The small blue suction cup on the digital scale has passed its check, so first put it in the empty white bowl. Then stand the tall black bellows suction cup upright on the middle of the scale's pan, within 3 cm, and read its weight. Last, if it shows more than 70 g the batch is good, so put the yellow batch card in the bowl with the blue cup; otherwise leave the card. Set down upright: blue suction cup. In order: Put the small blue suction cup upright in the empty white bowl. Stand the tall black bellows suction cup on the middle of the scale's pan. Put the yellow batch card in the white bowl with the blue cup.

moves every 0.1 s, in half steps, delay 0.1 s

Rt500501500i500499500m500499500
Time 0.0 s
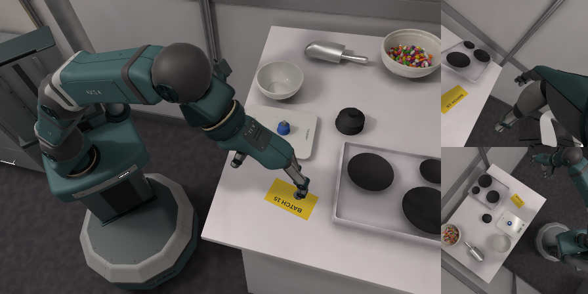C555 R504625321500600500589500454096t515488623i521606624m504606625e407616366

R502504507501504496500t500511501i500488501m500488500
R503512516505510491500i500487501
R505522529509516484500t500514501i500487501m500488500
R508530539513520479500t500512500i500488500m500488500
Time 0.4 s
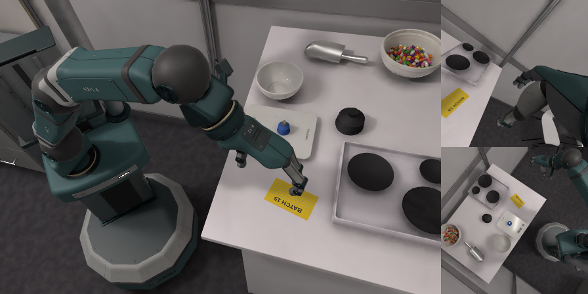C555 R505627323504600503587498451082t515498624i521594625m504596625e405614368

R508536545517522474500t500512500i500490500m500488500
R510538547518522472500t500506500i500497500m500498500
R509540549520522473500t501520498i500489499m500494499
R510542552521520473500t500506500i500495500m500497500
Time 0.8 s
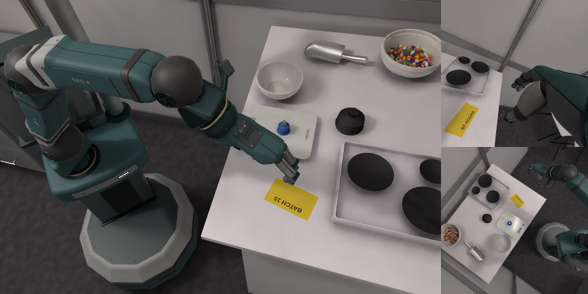C555 R508635332523597512577490437060t515510624i521584626m504586625e393607375

R512546554523518474500t501519497i500486498m500490499
R512550561525518475500t499492500i500504500m500499500
R514556566527516475500i500506500
R513564574527512475500
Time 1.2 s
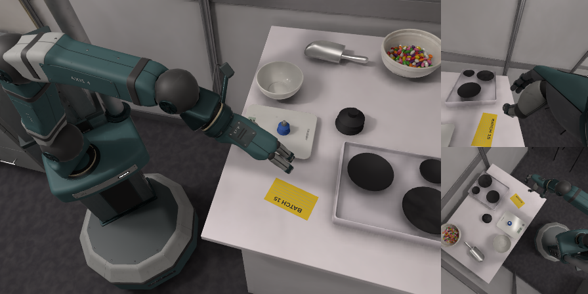C555 R511644345543587524565488425043t515520623i521576625m504580625e384603381

R514570578527508477500
R515574583525506481500
R516576585523500487500
R513578587520496492500
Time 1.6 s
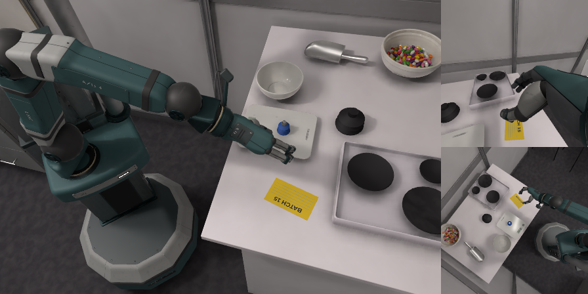C555 R514658361557574536559493420055t515512624i521582625m504582625e381603384

R511576588514492496500
R511576588509488499500
R512576586503484505500
R510576585497480509500
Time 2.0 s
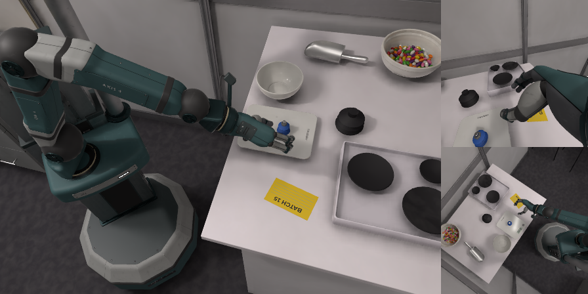C555 R517674379556570545564499423055t515512624i521582625m504582625e386604385

R508566577492480510500
R505554563493482508500
R503534541496488505500
hold
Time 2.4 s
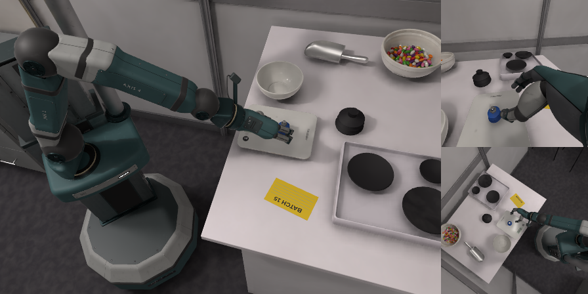C555 R518687393545575548573500432055t515512624i521582625m504582625e394606387

R500502506
hold
hold
R506512508497496503500
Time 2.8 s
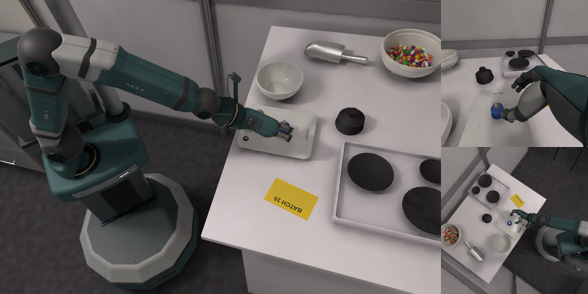C555 R518688394544575549574500433055t515512624i521582625m504582625e395607388

R515530520494492504500
R523548531491488508500
R525556538489484509500
R522552535489486507500
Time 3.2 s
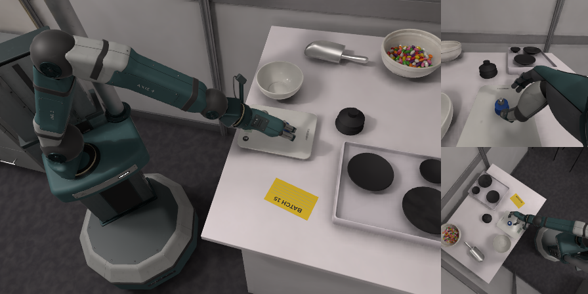C555 R521697400536580547579500439055t515512624i521582625m504582625e403610389

R518540527492488506500
R511524516
R504510508
R499502502500500500500
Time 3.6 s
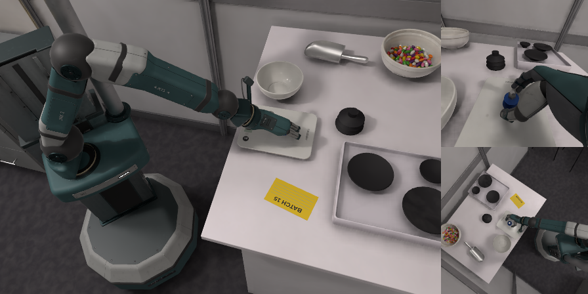C555 R524703404531583546583500444055t515512624i521582625m504582625e408613390

hold
Rt501503500i500499500m500499500
Rt501507500i500495500m500496500
hold
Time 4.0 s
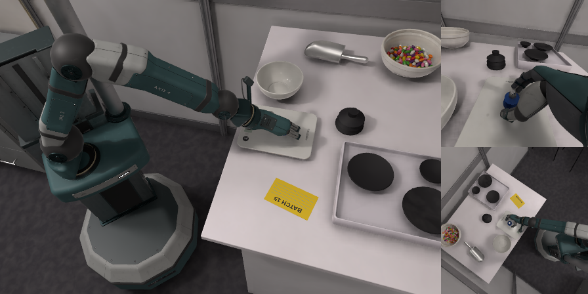C555 R524703404531583546583500444054t515513624i521582625m504581625e408613390

Ri500495500m500496500
Rt500504500i500495500m500496500
Ri500495500m500496500
Ri500495500m500496500
